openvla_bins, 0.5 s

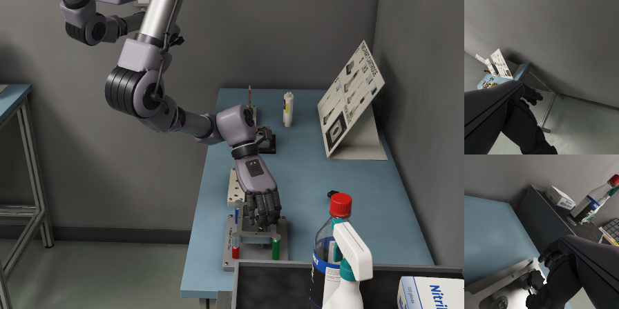R 73 136 1374, 1 88 48, 46 42 -78, 61, tips 15 9 124, 24 85 126, 5 84 125, -14 84 122, -36 85 110. L -294 -254 2023, -3 92 39, 81 25 -53, 96, tips 15 12 123, 26 -105 124, 5 -106 125, -16 -106 122, -40 -102 103. Base. Camera 898, 0 -88 -48

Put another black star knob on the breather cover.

149 117 148 127 69 97 161 128 128 128 128 128 128 128 128 128 128 128 128 128 128 128 128 128 128 128 128 128 255 128 128 128 128 128 128 128 128 128 128 128 128 128 128 128 128 128 128
